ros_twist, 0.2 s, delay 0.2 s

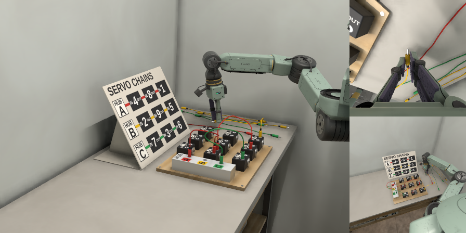R 698 -189 61, -14 -11 -98, 63 -78 0, 10. Base. Camera 175 1448 604, 38 -87 -30, -91 -41 3

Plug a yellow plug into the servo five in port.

twist: {linear: {x: -0.047, y: 0.035, z: -0.004}, angular: {x: -0.15, y: 0.07, z: 0.68}}
gripper: {position: 0.008}
cmd_vel: {linear: {x: 0.000, y: 0.000}, angular: {z: 0.00}}
